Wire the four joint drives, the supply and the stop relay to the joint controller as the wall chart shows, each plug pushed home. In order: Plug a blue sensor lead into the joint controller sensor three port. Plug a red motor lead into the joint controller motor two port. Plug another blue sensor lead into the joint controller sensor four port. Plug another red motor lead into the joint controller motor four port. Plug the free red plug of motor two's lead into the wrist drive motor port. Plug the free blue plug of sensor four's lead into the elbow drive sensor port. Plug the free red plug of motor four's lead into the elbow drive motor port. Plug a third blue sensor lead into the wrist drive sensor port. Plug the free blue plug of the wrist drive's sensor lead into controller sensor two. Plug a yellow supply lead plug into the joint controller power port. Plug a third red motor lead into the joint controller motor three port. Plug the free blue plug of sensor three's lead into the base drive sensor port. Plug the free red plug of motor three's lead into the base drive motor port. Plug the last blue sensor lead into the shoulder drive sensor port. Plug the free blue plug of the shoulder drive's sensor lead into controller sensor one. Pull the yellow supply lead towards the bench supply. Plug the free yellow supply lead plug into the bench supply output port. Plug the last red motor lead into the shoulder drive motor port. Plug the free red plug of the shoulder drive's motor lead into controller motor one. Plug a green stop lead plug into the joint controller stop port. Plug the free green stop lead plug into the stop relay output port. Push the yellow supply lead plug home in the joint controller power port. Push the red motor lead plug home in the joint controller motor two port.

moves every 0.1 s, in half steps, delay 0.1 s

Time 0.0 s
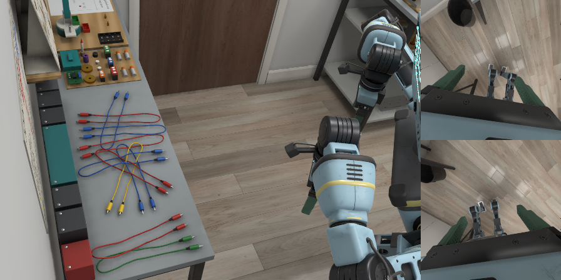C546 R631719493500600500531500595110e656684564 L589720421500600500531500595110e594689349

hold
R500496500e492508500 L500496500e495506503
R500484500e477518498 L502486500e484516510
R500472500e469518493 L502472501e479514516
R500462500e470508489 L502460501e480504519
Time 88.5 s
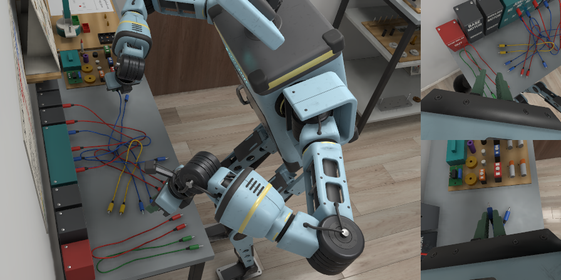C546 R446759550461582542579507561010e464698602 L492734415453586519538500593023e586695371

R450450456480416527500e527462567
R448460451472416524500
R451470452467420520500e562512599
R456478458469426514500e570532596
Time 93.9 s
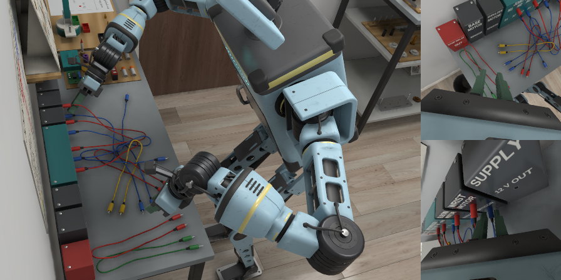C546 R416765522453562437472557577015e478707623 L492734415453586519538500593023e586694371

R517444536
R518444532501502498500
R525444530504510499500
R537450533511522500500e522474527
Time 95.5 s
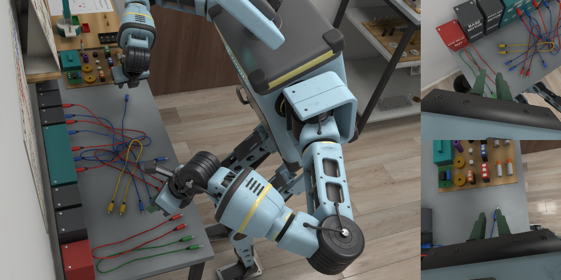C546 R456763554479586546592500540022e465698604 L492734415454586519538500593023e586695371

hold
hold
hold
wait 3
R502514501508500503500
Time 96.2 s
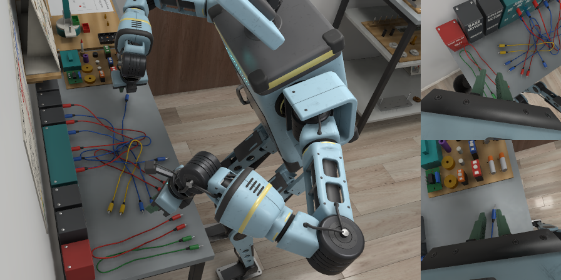C546 R456765554482586547593500536022e465699603 L492734415453586519538500593023e586694371

R503528503517502506500
R503538503515502505500
R502540501509500503500
R500534500
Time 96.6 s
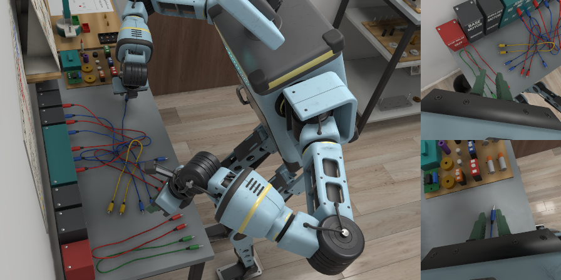C546 R456772554480581555594500535022e463704597 L492734415454586519538500593023e586694371

R500524500
R500514500
hold
hold
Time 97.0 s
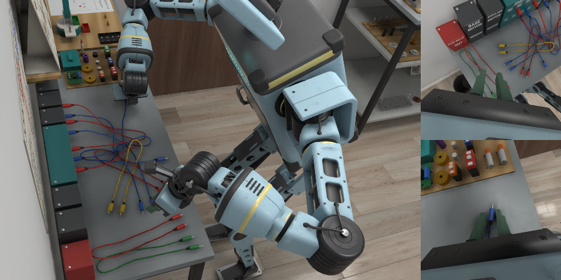C546 R457776554479580556594500535022e464706597 L492733415453586519538500593023e586694371

R500502500500500500477
hold
hold
hold
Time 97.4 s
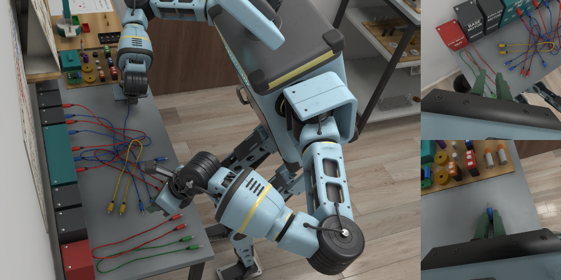C546 R457776554479580556594500535011e464706596 L492734415453586519538500593023e586694371

hold
hold
hold
Re504512506
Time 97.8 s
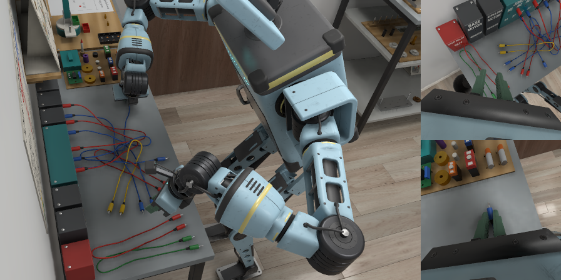C546 R457776554479580556594500535010e464706596 L492734415453586519538500593023e586694371

Re509522512
R500500500498498499500e509524510
R500484500500492500500e506506513
R500464500500484500500e500484511
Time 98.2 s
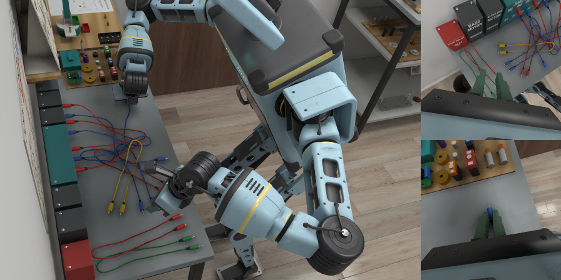C546 R457774554478580555593500537010e465709598 L492734415454586519538500593023e586695371

R499442496500476500500e494462511
R499432485501470498500e486440497
R496438452505462493500e477438464
R494450417508456490500e474456427
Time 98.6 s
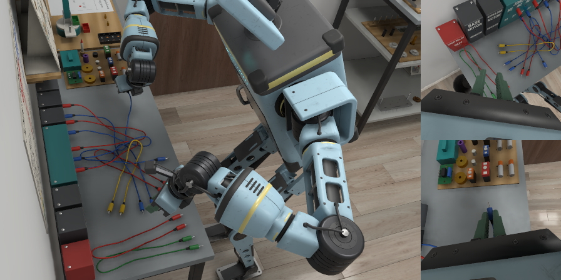C546 R456761550467580550581498558010e462698596 L492733415453586519538500593023e586695371

R494462394510454489500e475474404
R495472385512454490500e481482393
R496476383514454490500e489482390
R494476383514454490500e499480393
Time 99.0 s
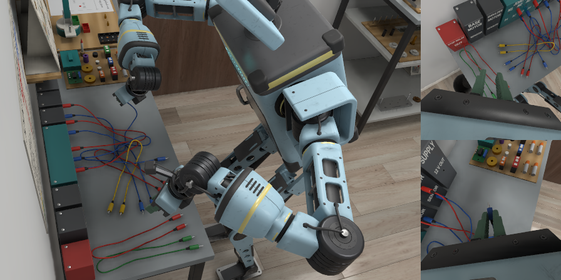C546 R455754525457579544556485581010e458693573 L492734415454587519538500593023e586695371

R494478383514454492500e506480396
R496482383515454493500e513482400
R496486383517454495500e520484399
R494484381516454497500e527482403
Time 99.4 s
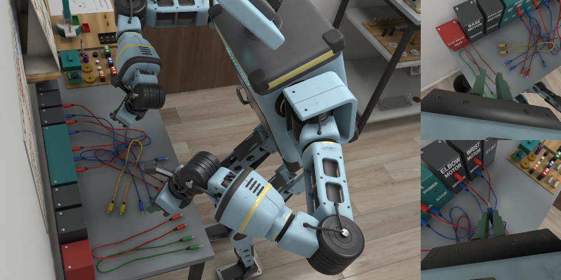C546 R454750499447576538524471593010e461689550 L492734415453586519538500593023e586695371

R495488379516454497500e532486405
R493488378515454499500e539486410
R493494378516452502500e544492414
R494496383516452504500e548494420
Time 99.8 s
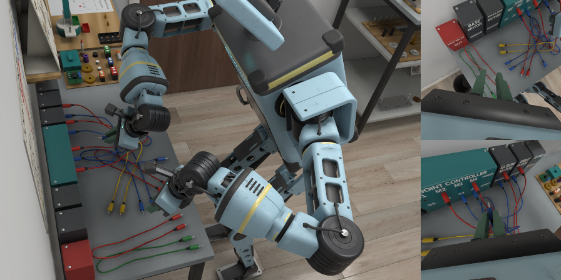C546 R453747472437573527491459591010e470686530 L492733415453586519538500593023e586695371

R493516397516458504500e546512432
R488534417511466504500e539532450
R487552453506478502500e522552476
R488556487
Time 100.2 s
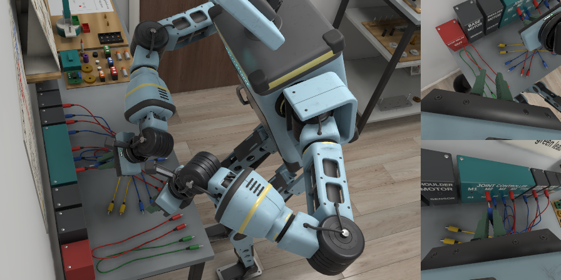C546 R452754454430569517470450581010e478692518 L492733415453586519538500593023e586694371

R488560504
R488554504499500502500
R489548507
R488540510
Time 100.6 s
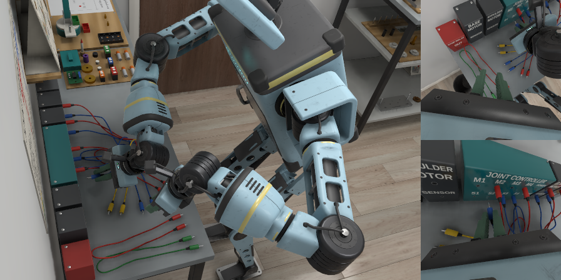C546 R449766455429569516470450581010e480701518 L492734415454586519538500593023e586694371

R487530512
R491522512
R495512507
hold
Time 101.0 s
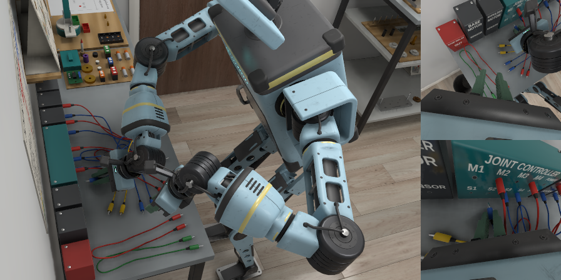C546 R447771457429569516470450581010e479704520 L492734415453586519538500593023e586694371

hold
hold
hold
hold
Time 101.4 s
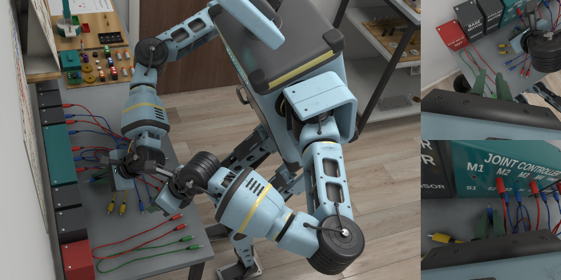C546 R447771457429569516470450581010e479704520 L492734415453586519538500593023e586694371

hold
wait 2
R492496499
R484492498
R479492499
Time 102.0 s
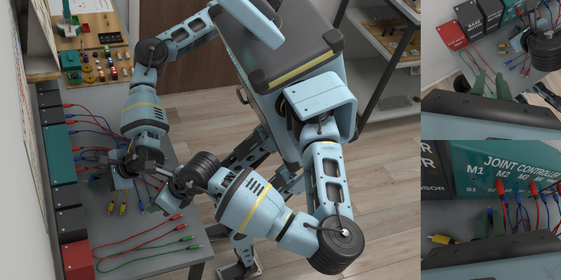C546 R445770457429569516470450581010e479703520 L492734415453586519538500593023e586694371

R482496498
R485498495
R486498493
R485500495
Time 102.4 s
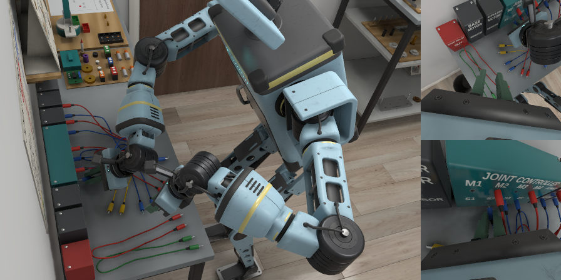C546 R442769456429569516470450581010e479703519 L492734415453586519538500593023e586694371

R485500495e503496497
R483498494e503494491
R481498493
R479498492499498504500
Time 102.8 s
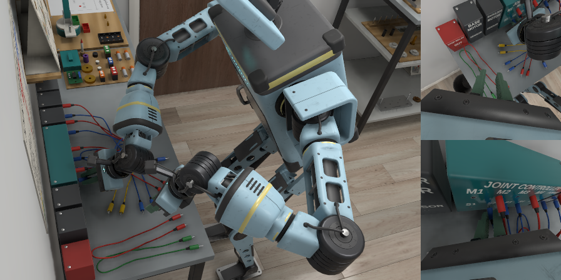C546 R440769455430569517470450581010e480703518 L492733415453586519538500593023e586695371

R477498492
R479498492
hold
hold
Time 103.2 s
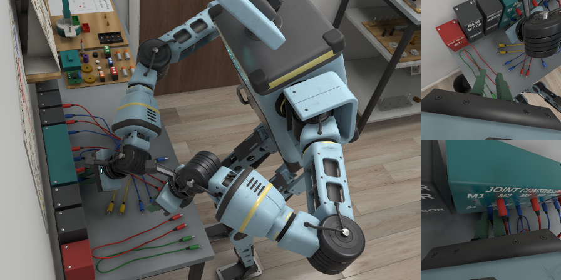C546 R439769455430569517470450581010e481703517 L492733415453586519538500593023e586695371

hold
R494498498
R504498501497498503500
R506498502
hold
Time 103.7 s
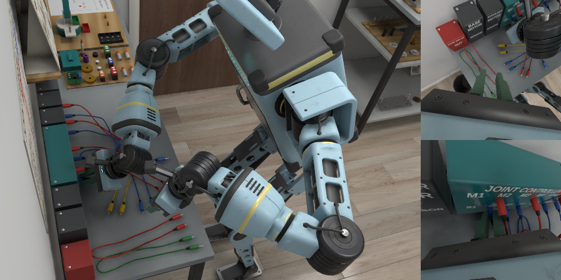C546 R439769455429569516470450582010e479703518 L492734415454586519538500593023e586695371

hold
hold
hold
R504498501502500501510
R502498501502500501505
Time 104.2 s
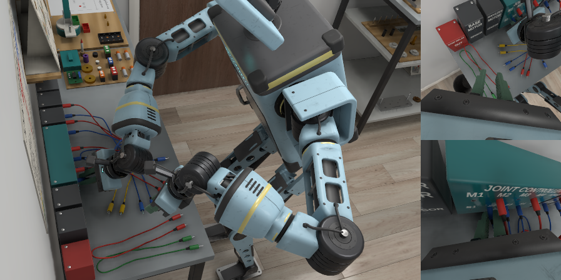C546 R439769455429569516470450582010e480703518 L492734415454586519538500593023e586695371

hold
hold
hold
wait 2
R511486493 L503502475500498500500
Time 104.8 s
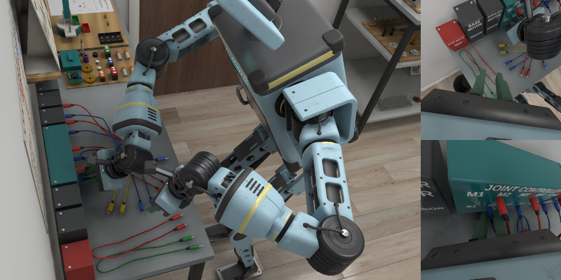C546 R439769455429568516470450581015e480703518 L492734415454586519538500593023e586695371

R524470487 L504506453
R537454481e502484494 L507506445
R541444481500500500507e502494494 L507506451501498498500
R537438486e500492500 L501502473
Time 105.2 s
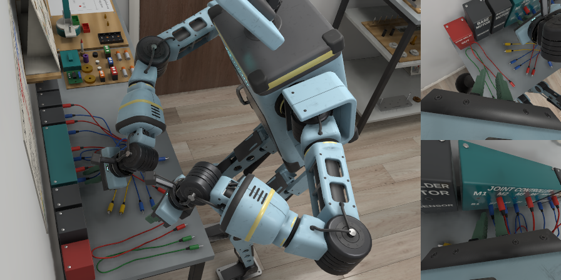C546 R445761452429568516470450581015e480700517 L493735406454587519537500593023e591694371

R535438487497496497500e494488506 L499500491
R535448474488470487500 L500500500
R537468462481438476500
R535490455478418467500
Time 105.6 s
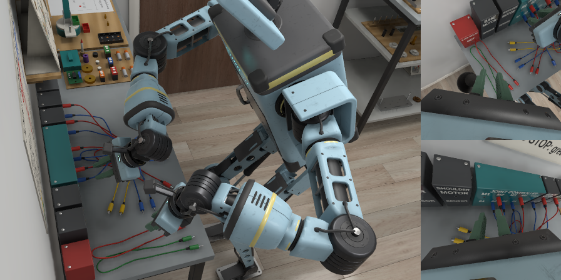C546 R453749447433574500454457578022e474697525 L493735403454587519536499593023e591693371

R532516454480414461500
R524550464486430467500e473532556
R515574478493450478500
R508570490497472490500
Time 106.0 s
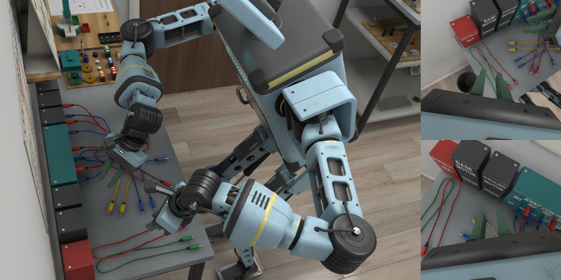C546 R459756439464585461411482542022e467703537 L493735404454587518536500593023e591693371

R503552499499490497500
R502530501
hold
hold
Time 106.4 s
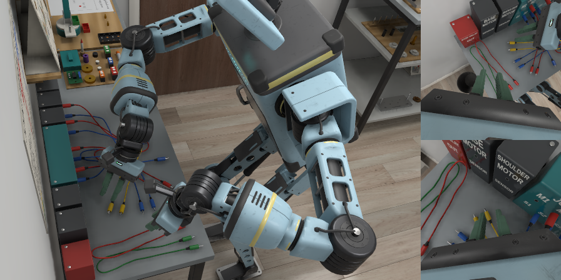C546 R460765438470586458408485535022e468707538 L493735404454587518536500593023e591693371

hold
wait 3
R503514497
R508530495
R508540495502498501500
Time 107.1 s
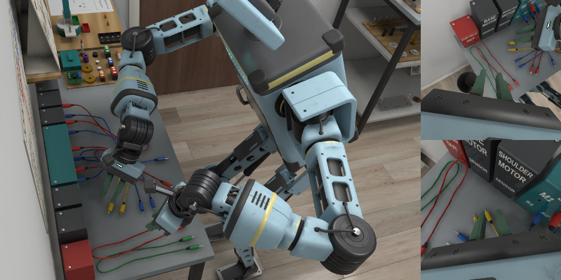C546 R461768438470586458408485535022e469709537 L493735404454587518536500593023e591693371

R504540499
R500530500
R500522500
hold
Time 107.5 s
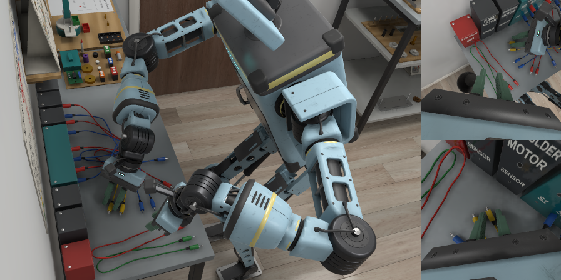C546 R461775437470586458407484534022e471713536 L493735404454587518536500593023e591693371

hold
R500500500
R500500500500500500477
hold
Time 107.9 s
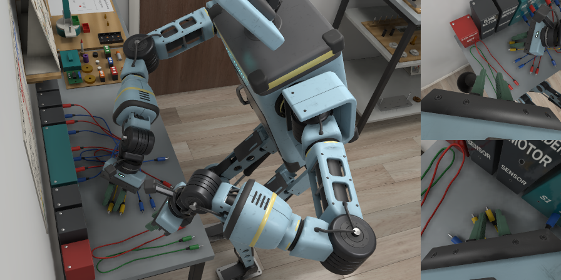C546 R461775437470586458407484534014e471713536 L493735403454587518536500593023e591693371

hold
hold
hold
hold
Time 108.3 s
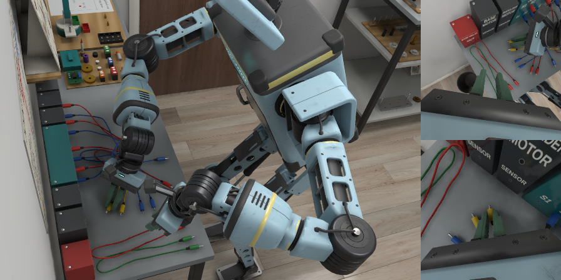C546 R461775437470586458407484534010e471713536 L493735403454587518536500593023e591693371

R500482500500502500500e496484499
R500460500e492472499
R500440500500504500500e489466500
R500430500e489464502
